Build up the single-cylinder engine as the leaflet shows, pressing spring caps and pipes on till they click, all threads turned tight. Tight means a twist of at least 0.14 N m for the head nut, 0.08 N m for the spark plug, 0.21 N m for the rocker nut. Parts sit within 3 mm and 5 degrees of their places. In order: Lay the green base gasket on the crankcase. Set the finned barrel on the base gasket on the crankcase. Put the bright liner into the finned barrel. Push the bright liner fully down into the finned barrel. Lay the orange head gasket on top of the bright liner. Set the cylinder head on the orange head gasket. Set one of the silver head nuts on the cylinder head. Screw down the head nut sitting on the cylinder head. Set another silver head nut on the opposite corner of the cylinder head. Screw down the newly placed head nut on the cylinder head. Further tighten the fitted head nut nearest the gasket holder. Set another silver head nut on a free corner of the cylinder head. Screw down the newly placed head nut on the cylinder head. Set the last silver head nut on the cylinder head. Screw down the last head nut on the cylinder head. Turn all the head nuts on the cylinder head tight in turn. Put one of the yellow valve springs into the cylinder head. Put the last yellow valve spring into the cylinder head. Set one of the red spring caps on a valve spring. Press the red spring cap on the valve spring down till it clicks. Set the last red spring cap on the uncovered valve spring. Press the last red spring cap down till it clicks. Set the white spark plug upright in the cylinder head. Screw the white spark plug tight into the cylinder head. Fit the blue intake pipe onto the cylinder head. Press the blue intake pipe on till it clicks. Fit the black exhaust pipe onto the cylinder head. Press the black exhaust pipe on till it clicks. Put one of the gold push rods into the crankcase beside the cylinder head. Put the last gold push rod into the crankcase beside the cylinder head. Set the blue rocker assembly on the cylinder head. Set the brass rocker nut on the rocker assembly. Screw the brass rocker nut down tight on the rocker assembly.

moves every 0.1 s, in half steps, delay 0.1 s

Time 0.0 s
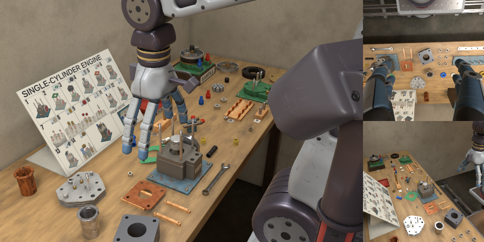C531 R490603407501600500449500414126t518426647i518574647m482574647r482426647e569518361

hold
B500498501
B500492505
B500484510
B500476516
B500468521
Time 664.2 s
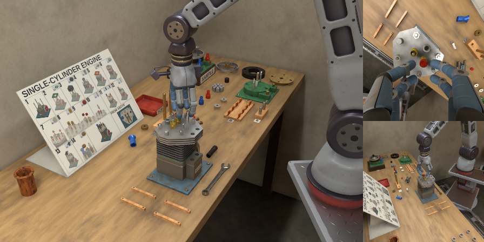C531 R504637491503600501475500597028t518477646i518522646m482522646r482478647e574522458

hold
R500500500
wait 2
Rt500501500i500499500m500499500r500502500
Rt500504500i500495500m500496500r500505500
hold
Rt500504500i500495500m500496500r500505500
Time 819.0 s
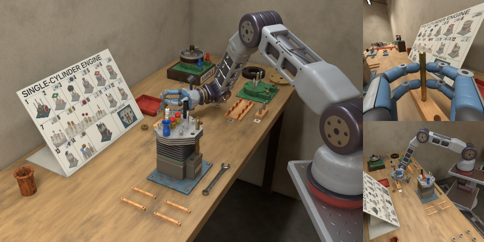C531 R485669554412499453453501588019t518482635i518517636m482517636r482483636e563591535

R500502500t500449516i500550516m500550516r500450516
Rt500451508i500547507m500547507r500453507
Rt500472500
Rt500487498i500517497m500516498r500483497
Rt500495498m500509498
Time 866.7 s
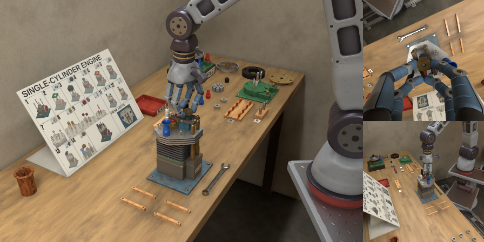C531 R505634486501600500411501455023t519481647i518520646m482509643r482491643e578521455

R518500503500624500500t500504499i500496499m500505502r500495502
R517500500500624500500t500503499m500504501r500496501
R518500495500624500500i500497499m500503501r500497501
R516500491500624500500i500498500m500503501r500497501
R514500487500624500500
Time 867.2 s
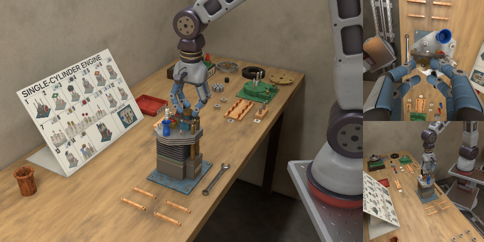C531 R510634485501600500427501568024t518480647i518520647m482515646r482485645e582520454

R510500485500624500500
R507500483500624500500t500503499
R503500482500624500500i500498499m500501500r500499500
R500500483500624500500
R495500482500626500500
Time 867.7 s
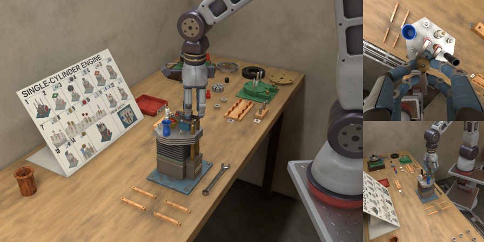C531 R511634481501600500518500598024t518480647i518520647m482516646r482483646e584519452

R491500484500626500500
R487500486500624500500t500505499i500497499m500499500r500501500
R486500488500624500500t500506498i500494498m500497499r500503499
R484500491500624500500
R483500496500616500500
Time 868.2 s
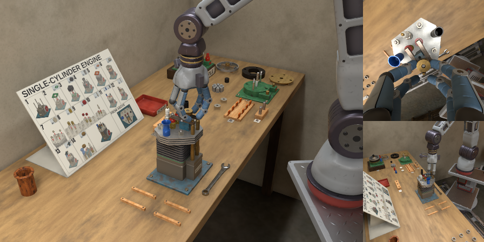C531 R508634478501600500596499527023t518481647i518520646m482515645r482485645e583519452

R489500498500576500500t500504499i500495499r500500501
Rt500503499i499496499m500501500
Rm500502501r500498501
Rt500503499
Rt500502500i500497500
R500500500500494500500t500501500i500499500m500499500r500501500
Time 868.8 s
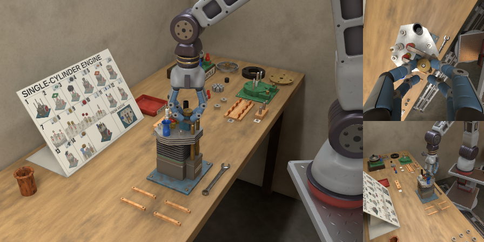C531 R507634477501600500600499494025t518480647i518521647m482516646r482484646e581520452

R503500499500482500500t500500499i500501500m500499499r500501500
R509500501500450500500t500499500m500500499r500500499
R512500504500418500500i500501500r500499500
R515500506500394500500t500499500i500501500m500502500r500498500
R516500509500382500500t500497500i500503500m500504501r500496501
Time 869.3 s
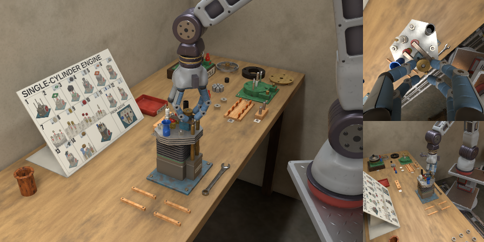C531 R509634478501600500589499546027t518479647i518522647m482515645r482484646e583519452

R514500512500378500500t500496500i500504500m500507501r500492501
R510500517500376500500t500496500i500503500m500507501
R506500519500376500500t500499500i500501500m500506501r500494500
R502500518500376500500
R497500518500376500500
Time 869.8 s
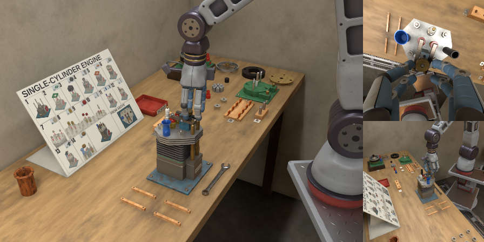C531 R511634482500600500499500600034t518475647i518525647m482523646r482476646e584519453

R496500517500376500500
R491500516500376500500m500501500
R488500514502376501500
R485500511502376501500
R483500507500376500500
